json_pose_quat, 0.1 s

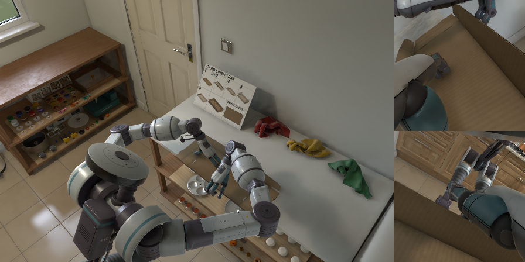R 600 -109 813, -10 1 -99, -99 9 10, 0, tips 83 118 99, 33 100 130, 7 105 137. L 703 73 797, 1 -2 -100, 0 100 -2, 119, tips 22 45 130, 30 -159 130, 6 -160 131. Base. Camera -144 -809 2293, 47 53 -71, 71 -70 -6
{"right": {"position": [0.600, -0.109, 0.813], "rotation": [0.036, 0.674, -0.737, -0.037], "gripper": 0.000, "thumb": [0.083, 0.118, 0.099], "index": [0.033, 0.100, 0.130], "middle": [0.007, 0.105, 0.137]}, "left": {"position": [0.703, 0.073, 0.797], "rotation": [0.007, -0.001, 1.000, -0.008], "gripper": 0.119, "thumb": [0.022, 0.045, 0.130], "index": [0.030, -0.159, 0.130], "middle": [0.006, -0.160, 0.131]}, "base": [0.000, 0.000, 0.000]}

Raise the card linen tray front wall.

{"right": {"position": [0.602, -0.108, 0.813], "rotation": [0.038, 0.674, -0.736, -0.038], "thumb": [0.084, 0.117, 0.099], "index": [0.033, 0.099, 0.129], "middle": [0.007, 0.104, 0.137]}, "left": {"position": [0.700, 0.078, 0.776], "rotation": [-0.003, 0.010, 1.000, 0.010], "thumb": [0.024, 0.042, 0.132], "middle": [0.011, -0.150, 0.138]}}
